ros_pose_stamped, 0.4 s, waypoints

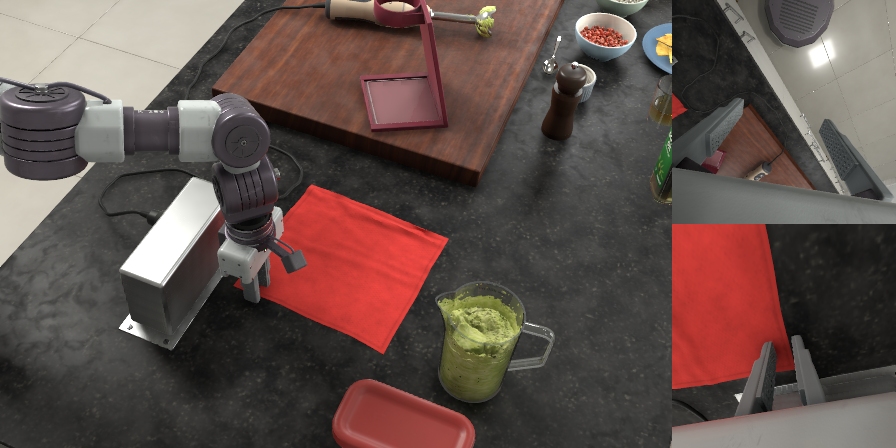R 524 -557 -1, 2 -3 -100, -71 -71 0, 22. L 446 -14 317, 0 0 -100, 0 100 0, 104. Camera 325 -1323 1025, 26 62 -74, 93 -36 2
right_pose: {position: {x: 0.5235, y: -0.5573, z: -0.0010}, orientation: {x: 0.924, y: -0.383, z: 0.016, w: 0.007}}
right_gripper: {position: 0.0215}
left_pose: {position: {x: 0.4461, y: -0.0139, z: 0.3173}, orientation: {x: 0.000, y: -1.000, z: -0.001, w: 0.001}}
left_gripper: {position: 0.1040}

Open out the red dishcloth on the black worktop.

right_pose: {position: {x: 0.5309, y: -0.5504, z: -0.0049}, orientation: {x: 0.924, y: -0.383, z: 0.015, w: 0.007}}
right_gripper: {position: 0.0000}
left_pose: {position: {x: 0.4462, y: -0.0136, z: 0.3173}, orientation: {x: 0.000, y: -1.000, z: 0.000, w: 0.000}}
